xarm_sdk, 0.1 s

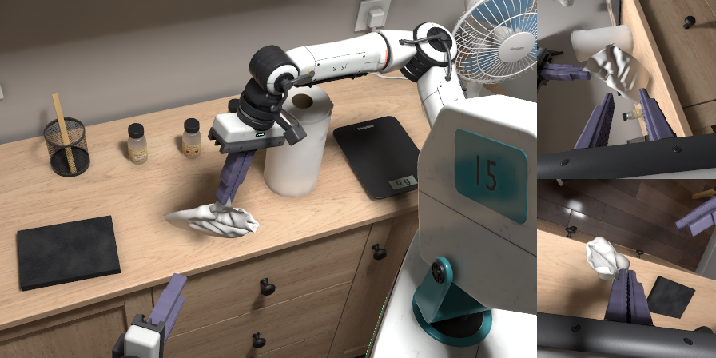R 467 -182 1028, 14 29 -95, 54 78 32, 2. L 470 -5 961, 12 -97 -21, -3 21 -98, 40. Camera 176 516 1962, 19 -62 -76, -92 -39 9
right.set_servo_cartesian([467.1, -181.8, 1027.9, 161.2, -2.5, 146.3])
right.set_gripper_position(11)
left.set_servo_cartesian([470.3, -4.7, 960.9, -102.4, -0.1, -172.9])
left.set_gripper_position(264)

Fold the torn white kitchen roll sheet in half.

right.set_servo_cartesian([466.7, -181.1, 1059.9, 164.1, -3.1, 139.1])
right.set_gripper_position(0)
left.set_servo_cartesian([470.1, -4.0, 960.9, -102.4, -0.1, -173.1])
